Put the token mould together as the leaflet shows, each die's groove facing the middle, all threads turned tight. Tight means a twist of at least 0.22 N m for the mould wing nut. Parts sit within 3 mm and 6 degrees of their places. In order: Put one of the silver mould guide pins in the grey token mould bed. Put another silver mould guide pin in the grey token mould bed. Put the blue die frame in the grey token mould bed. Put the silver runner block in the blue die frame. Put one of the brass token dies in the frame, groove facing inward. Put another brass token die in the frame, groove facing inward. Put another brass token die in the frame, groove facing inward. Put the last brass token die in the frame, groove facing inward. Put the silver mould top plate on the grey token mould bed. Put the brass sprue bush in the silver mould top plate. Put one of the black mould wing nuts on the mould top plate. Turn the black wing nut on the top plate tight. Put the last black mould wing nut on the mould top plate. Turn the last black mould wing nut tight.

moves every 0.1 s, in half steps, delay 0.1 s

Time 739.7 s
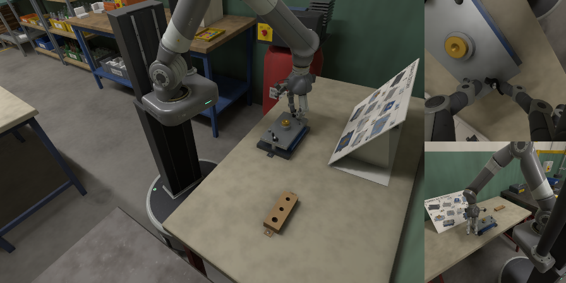C541 R573657471500600500478500598026t500470676i530625657m500519678r470620661e498523468

R500500500500512500500t500512500m500501500
R500500500500536500500t500506498i500499501m500490496r500504496
R501500499500560500500t500518492i500496503m500467484r500501499
R500500500500578500500t500529485i500492506m500451470r500497502
R500498497500590500500t500532481i500493506m500451464r500495504
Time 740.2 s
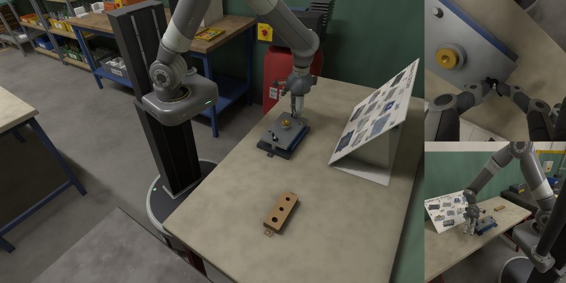C541 R573657472500600500520500598002t500483672i530620660m500509674r470617664e499523470

R497498494500594500500t500527485i500492506m500455466r500494504
R499500496500594500500i500492506m500455465r500496503
R497502497500594500500t500523488i500492506m500452463r500498501
R497502497499596501500t500521490i500492505m500454466
R497502497499596501500t500520491i500492505m500455468r500501499
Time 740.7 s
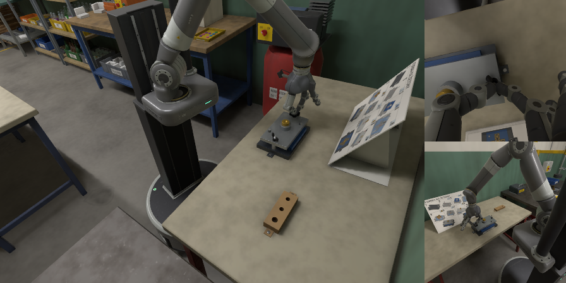C541 R574657471500600501589499546000t500489669i530609669m500509676r470606672e499522476

R497504500500586500500t500517492i500493504m500459471e504500529
R497504500500570500500t500514494i500493504m500464476r500503498
R497504500499548501500t500509497i500494503m500471482
R496506501499524501500t500505499i500495502m500477487
R497506503500510500500t500503500i500496501m500481490
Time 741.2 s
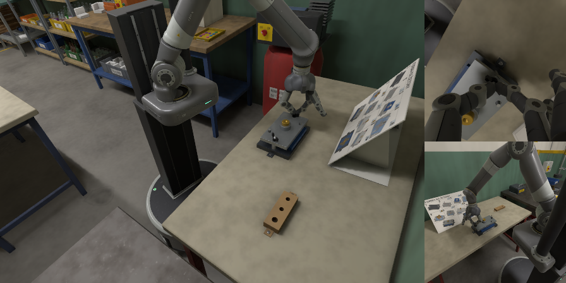C541 R574656471501600500600499495000t500488671i530599675m500509677r470604673e499522481

Rt500501501i500496501m500484492
Rt500499501i500497501m500487493
R497496503t500497501i500501500m500491494r500505496
R496478504t500486504i500512494m500507499r500514490
R490454504503508500500t500475504i500522488m500525501r500520485
